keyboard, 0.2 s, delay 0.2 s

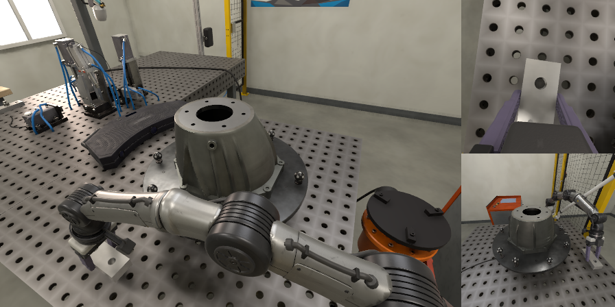R -336 522 299, -30 94 15, 45 0 89, 50. Camera 568, -2 60 80, 100 4 0

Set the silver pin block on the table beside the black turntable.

> f7 x10
